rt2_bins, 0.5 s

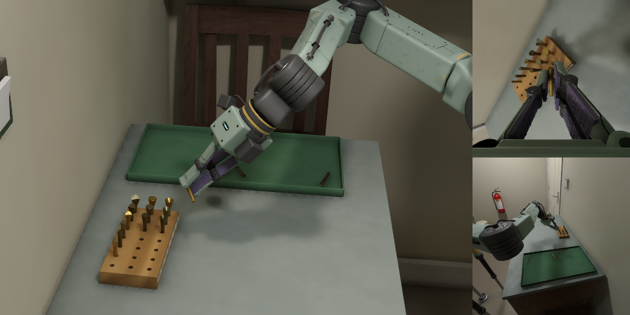R 762 125 104, 66 7 -75, -60 -55 -58, 7. Base. Camera 635 1270 790, 4 -87 -49, -100 -7 4

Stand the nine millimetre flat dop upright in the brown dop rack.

0 145 146 129 76 104 173 255 128 128 128
